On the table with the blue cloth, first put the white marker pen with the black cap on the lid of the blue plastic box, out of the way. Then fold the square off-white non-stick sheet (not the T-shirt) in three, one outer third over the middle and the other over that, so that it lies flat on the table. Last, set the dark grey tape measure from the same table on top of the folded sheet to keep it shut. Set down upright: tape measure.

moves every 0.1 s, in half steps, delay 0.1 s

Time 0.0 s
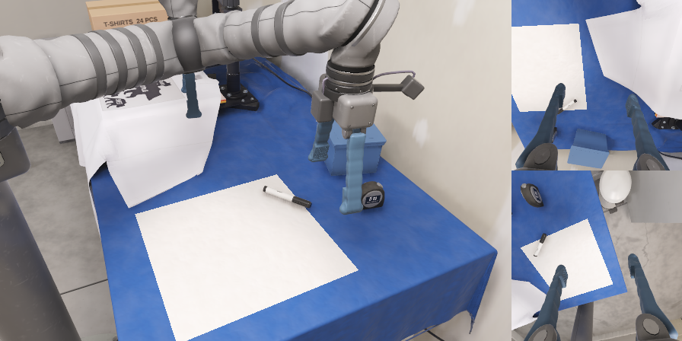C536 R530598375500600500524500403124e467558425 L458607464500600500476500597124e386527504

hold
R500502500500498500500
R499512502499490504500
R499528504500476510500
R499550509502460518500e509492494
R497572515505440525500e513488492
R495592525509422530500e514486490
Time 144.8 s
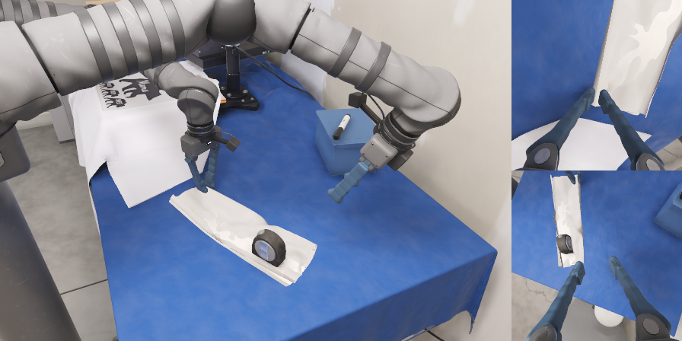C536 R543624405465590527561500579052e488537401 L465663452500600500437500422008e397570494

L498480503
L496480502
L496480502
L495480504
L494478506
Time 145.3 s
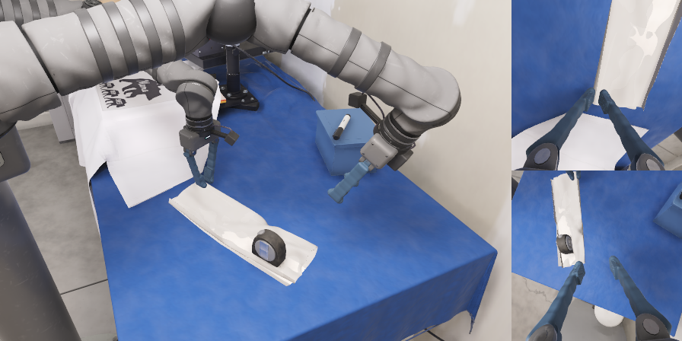C536 R543624405465590527561500579052e488537401 L464658453500600500437500422008e397567495

L487470508
L479458513
L468440519
L458426527
L451418530
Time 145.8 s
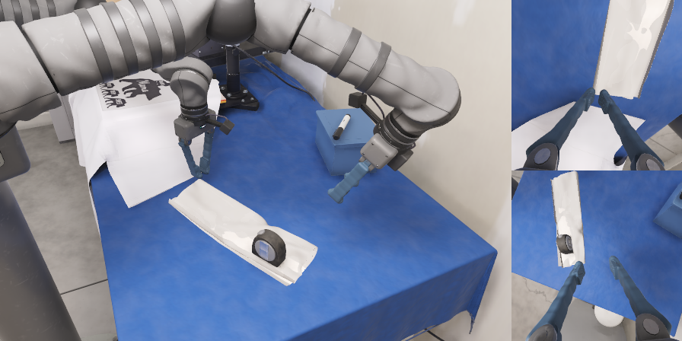C536 R543624405465590527561500579052e488537401 L461651455500600500437500422008e394562500

L451416530
L456426526
L465442520
L479464513
hold
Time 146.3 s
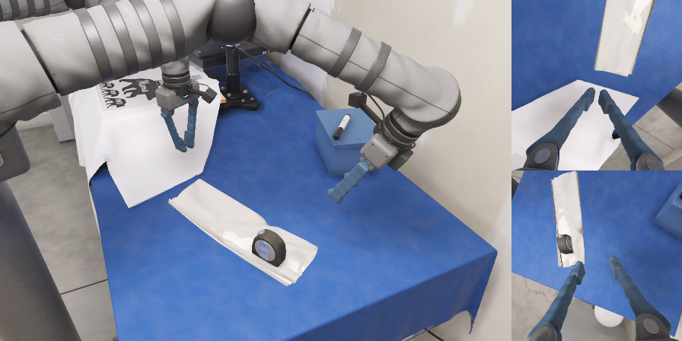C536 R543624405465590527561500579052e488537401 L452635460501600500437500422008e386551509

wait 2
L500500500
hold
R500500500500500500540 L500500500500500500540
R500500500500500500540 L500500500500500500540
R500500500500500500540 L500500500500500500540
R500500500500500500540 L500500500500500500540
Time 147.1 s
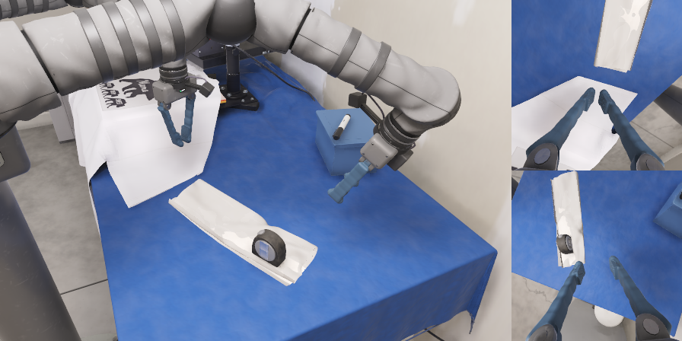C536 R543624405465590527561500579052e488537401 L451633461500600500437500422008e385550510

R500500500500500500540 L500500500500500500540
R500500500500500500532 L500500500500500500540
L500500500500500500540
L500500500500500500540
L500500500500500500535
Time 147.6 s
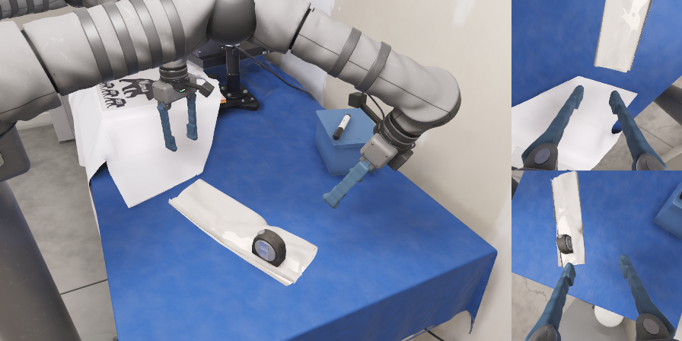C536 R543624405465590527561500579092e488537401 L451633461500600500437500422064e385550510

hold
hold
hold
hold
hold
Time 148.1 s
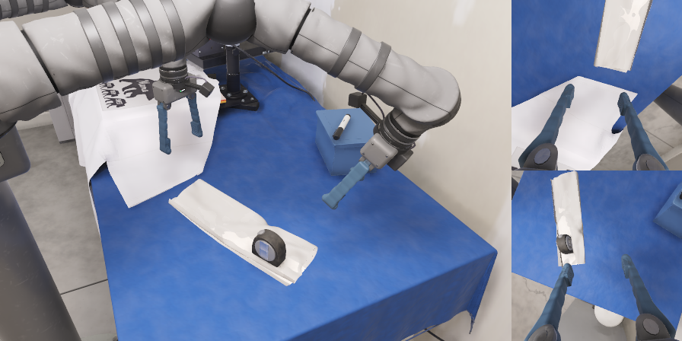C536 R543624405465590527561500579099e488537401 L451633461500600500437500422099e385550510

hold
hold
hold
hold
hold
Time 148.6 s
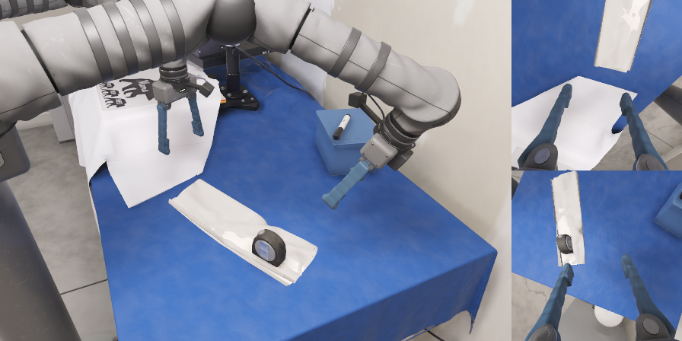C536 R543624405465590527561500579099e488537401 L451633461500600500437500422099e385550510

hold
hold
